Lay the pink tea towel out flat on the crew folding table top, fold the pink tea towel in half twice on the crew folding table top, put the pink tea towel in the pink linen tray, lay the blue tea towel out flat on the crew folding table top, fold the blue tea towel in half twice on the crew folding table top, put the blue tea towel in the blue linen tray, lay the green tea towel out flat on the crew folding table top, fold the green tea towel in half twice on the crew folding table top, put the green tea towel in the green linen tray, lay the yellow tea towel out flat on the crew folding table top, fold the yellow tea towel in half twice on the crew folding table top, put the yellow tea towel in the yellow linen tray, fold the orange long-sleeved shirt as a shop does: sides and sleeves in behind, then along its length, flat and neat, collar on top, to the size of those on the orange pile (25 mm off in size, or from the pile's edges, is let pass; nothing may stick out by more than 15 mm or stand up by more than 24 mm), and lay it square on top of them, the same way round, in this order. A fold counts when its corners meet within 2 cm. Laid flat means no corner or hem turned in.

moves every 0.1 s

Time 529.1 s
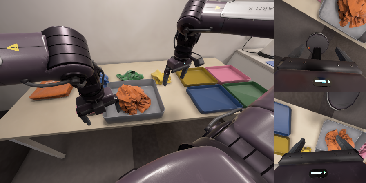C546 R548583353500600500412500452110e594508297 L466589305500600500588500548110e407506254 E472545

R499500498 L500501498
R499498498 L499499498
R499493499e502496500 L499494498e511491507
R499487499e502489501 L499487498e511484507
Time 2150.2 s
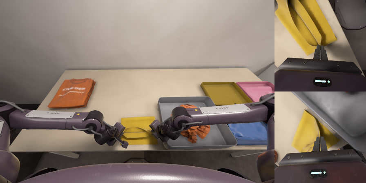C550 R524659304479594527565534433003e607564288 L474659301519594529441535427002e385570284 E500550

R500502495503499498500 L496505496502501501500
R500502495503500499500 L496505496503501501500
R500503495503500499500 L496505496503501501500
R500503494503499498500 L496506496503501502500
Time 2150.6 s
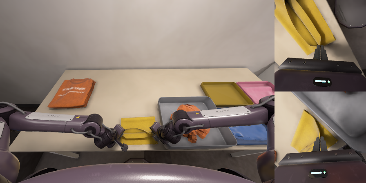C550 R524659303480593531566536434003e607565288 L474660300517593532440536429002e385571284 E500550

R500503494502500498500 L495506495502501502500
R499503495502500498500 L496507494502501502500
R499503494 L496507494501501502500
R499504494501500497500 L496508494500501502500e515506512
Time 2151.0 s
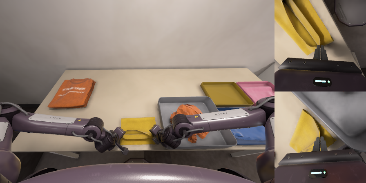C550 R525661300481592534567537436003e607567287 L474661298515592535437536431002e386572285 E500550

R499504494500500497500 L496508494500500502500e516507512
R499504495500500497500 L497507494500500503500e516509511
R499504495 L496507494e515510509
R499503495500500498500 L496506495e513509508
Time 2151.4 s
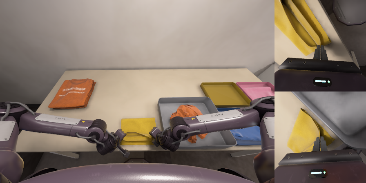C550 R525663298484593534568535436003e605569289 L474664295512593535436534431002e389574287 E500550

L496505497500500501500e511508507
R498500499
hold
hold
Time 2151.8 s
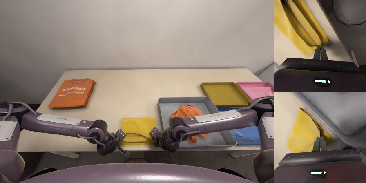C550 R525664298485593534569534436003e604570289 L474664295511593535436534431002e390575287 E500550

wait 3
R499500498 L496504498
R499501497499499498500 L496505497499500501500
R498503496497499497500 L497506495497501502500
R498504495496500497500 L497507495496501502500
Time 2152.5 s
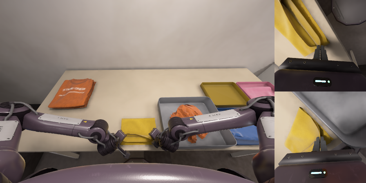C550 R525664297486594532570532436003e603570290 L474665294511594533435532431002e391576288 E500550

R499505494496500497500 L497507495496500502500
R499505493495499497500 L497507494495500502500
R499505493494499497500 L498507494494501502500
R499505494495500496500 L497507495494501503500
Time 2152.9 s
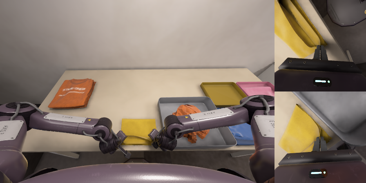C550 R525666295489596526571526435003e600572293 L474667292508596527434526429002e393578289 E500550

R499504496496500497500 L497506496
R499502497497500498500 L497504497498500501500
L497503498498500501500
hold
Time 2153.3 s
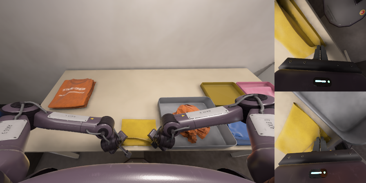C550 R525667293492597521572520433003e597572294 L474668291506597521434520428002e395579290 E500550

hold
hold
R499501499
R499502499500500499515 L498502499500501500514
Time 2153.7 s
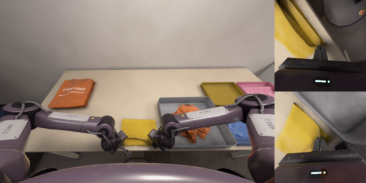C550 R525668293492597521572520433003e597572294 L474668291506598521434520428002e396579290 E500550

R499503499500500499505 L497502499500501500506
R500504498500500499519 L496502498500500500520
R501503496 L496503497
R502501495500500500500 L496503496
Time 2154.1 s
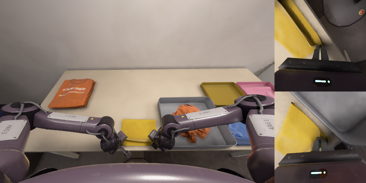C550 R526669292493598521572520433006e597573294 L473668290506598521433520428006e395579290 E500550

R503500494 L495502496
R503500493 L495501496
R502497492 L495498496
R501492493 L495494495
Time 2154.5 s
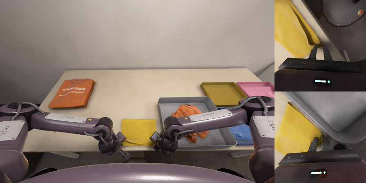C550 R528668290492598521572520433022e600573292 L472667289506598521433520428022e394579289 E500550

R500483495 L495486496
R498476496 L496480498
R497475497 L497477499e517488520
R497477499 L497477498e520482524
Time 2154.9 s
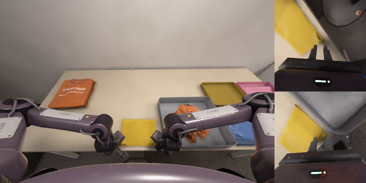C550 R528658289492598521572520433022e600569293 L471657288506597522433520428022e394575291 E500550

R498483499 L497484499e519483522
R497490498 L497493499e518489517
R497496498 L497498499e516495513
hold
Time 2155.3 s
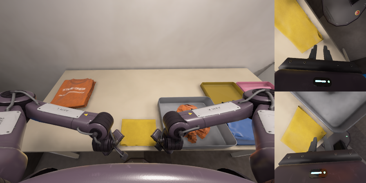C550 R528654289492598521572520433022e599567295 L471653287506598521433520428022e396569295 E500550

hold
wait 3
R497500498
hold
hold
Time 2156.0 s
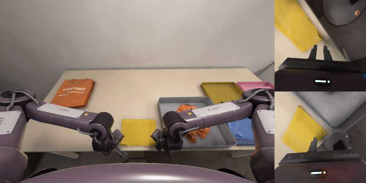C550 R527654289492598521572520433022e598567295 L471653287506598521433520428022e396569295 E500550

hold
R496501501499500500503
R494502503497500499487
R490505508495501499500
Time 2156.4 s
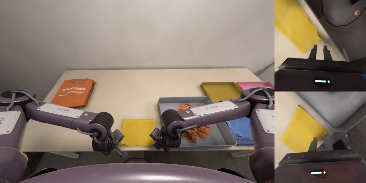C550 R526654289493598519572518433022e597567296 L471653287506598521433520428022e396569295 E500550

R487507513493502499478e499494502
R486509514492502499500
R486511514494501499500
R490514513496501499500
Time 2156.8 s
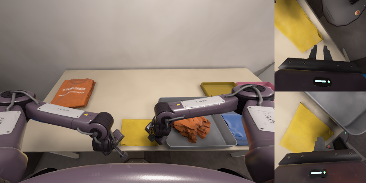C550 R521659296495600508570509430000e592567300 L471653287506598521433520428022e396569295 E500550

R493516511 L498502499
R496516507
R498515504
R500513500
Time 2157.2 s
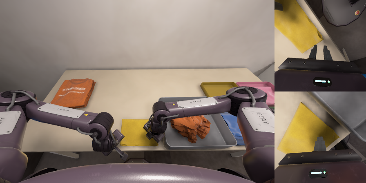C550 R520665300495600507570508429000e589570300 L471653287506598521433520428022e396569295 E500550

R501512497
R502509495
R503506494
R504503493
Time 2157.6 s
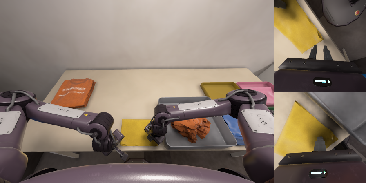C550 R521669298495600507570509429000e591572299 L471653287506598521433520428022e396569295 E500550

R505502493
R505501492
R505501492
R506501492
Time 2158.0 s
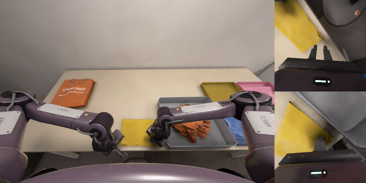C550 R524669295495600507570509429000e593572297 L471653287506598521433520428022e396569295 E500550

R506501492
R506501492
R505501493
R504501494
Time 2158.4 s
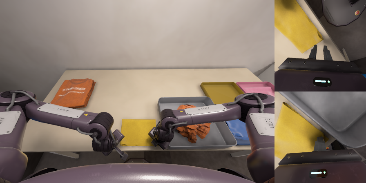C550 R527669292495600507570509429000e596572295 L471653287506598521433520428022e396569295 E500550

R502502495
R502502496
R502502496
R502502496
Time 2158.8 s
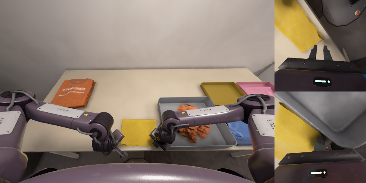C550 R529670290495600507570509429000e598572294 L471653287506598521433520428022e396569295 E500550

R501501496
R500498497
R500495498
R499487500
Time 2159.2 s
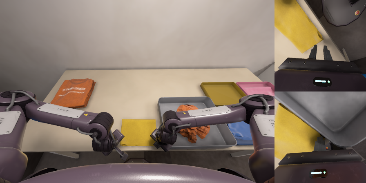C550 R529669290495600507570509429000e599572293 L471653287506598521433520428022e396569295 E500550

R497479500e510484497
R497477500e509483498
R497479500
R497484500
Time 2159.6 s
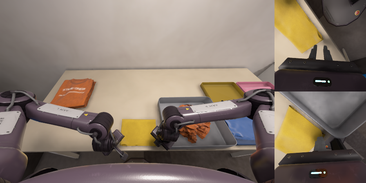C550 R529659290495600507570509429000e599567295 L471653287506598521433520428022e396569295 E500550

R498490500
R498496499
hold
hold
hold
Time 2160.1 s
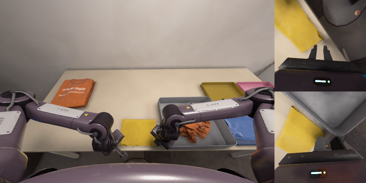C550 R529656290495600507570509429000e599565295 L471653287506598521433520428022e396569295 E500550

R497501501 L499503502e515497511
R496501504 L501504505499500500495e516494513
R493502508 L503505510498501500500e518490515
R491504512 L505506515498501500491e519487517
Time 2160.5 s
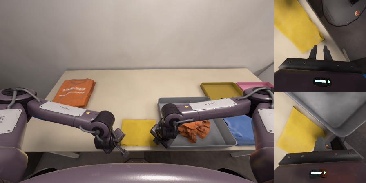C550 R527657292495600507570509429000e597565296 L472654290506598520433518428022e397567297 E500550

R490504515 L507508519497501500500e519491515
R489503516 L509508520496501500488
R489504517 L509508519496501500500
R489504517 L509509519497502500500
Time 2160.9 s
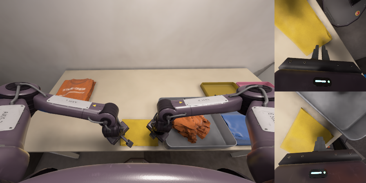C550 R523659299495600507570509429000e593566299 L476657298505599514432514428010e401565300 E500550

R489504516 L508508519497502500500
R489503516 L508507519497501500490
R490503516 L508507518497501500500
R491503514 L508506516497501500500
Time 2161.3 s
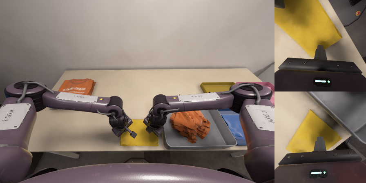C550 R520660306495600507570508429000e589566301 L480660306505599510430511429000e405566302 E500550

R493502509 L506504511
R495502505 L503503505499500500500
R497501502
hold
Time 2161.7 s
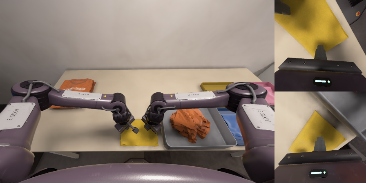C550 R517661310495600507570509429000e587567302 L483661310505600507430509429000e408566303 E500550

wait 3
L499501500
hold
R500501500
hold
R499501499
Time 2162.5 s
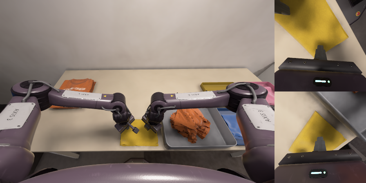C550 R518661310495600507570509429000e587567302 L483661310505600507430509429000e408566303 E500550

hold
hold
R498503499 L498503499
R498506499 L498507500
R499512499 L498513500
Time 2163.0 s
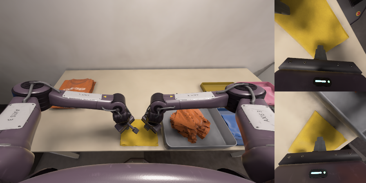C550 R517662310495600507570509429000e587567302 L482662310505600507430509429000e408567303 E500550

R499517499 L499518499
R498518499 L499518499
R498515500 L499514499
R498511499 L498511499
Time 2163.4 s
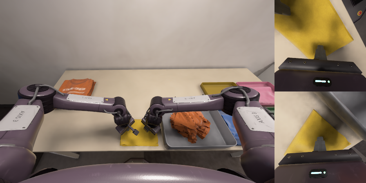C550 R517669310495600507570509429000e586571302 L483669310505600507430509429000e409570303 E500550

R499508499e507498497 L498509499
R499506499 L499506499
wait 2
R499501499
hold
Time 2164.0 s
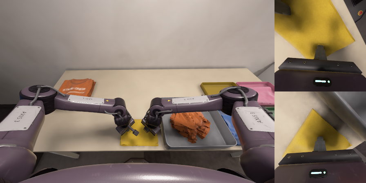C550 R517671310495600507570509429000e585571302 L482671310505600507430509429000e409571303 E500550

hold
R499501498 L498503499
R498502497 L498503498500501500500
R498502495500502500500 L498503497500502500500
R498501493500503500500 L497503495500503500500e508497505
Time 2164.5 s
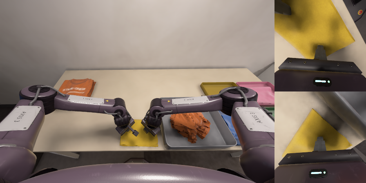C550 R517671309495600507569509428000e585572302 L482671310505600507428509431000e409571302 E500550

R498501490500503500500 L497503494500504499500
R498501489500504500500 L497503493500504500500
R497501490500504500500 L497502493500504500500
R497501491500504500500 L497503494500504500500
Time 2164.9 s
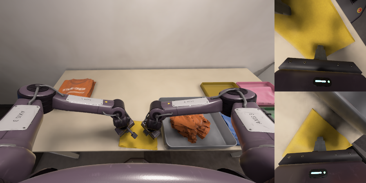C550 R516671305495600508565509424000e585573301 L482671308506600508425509435000e409570303 E500550

R497501490500504500500 L497503494500504500500
R497501490500504500500 L497503493499504500500
R497502492500503499500 L497503494499504500500
R497502493500503499500 L497502495500503500500
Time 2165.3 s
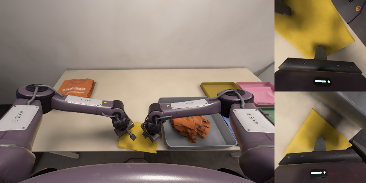C550 R516671302496600508560509421000e585574301 L481671306506600507421509439000e408570302 E500550

R498501494 L497503496500502500500
R499502496500501500500 L498503497
R499502498 L498503497500501500500
hold
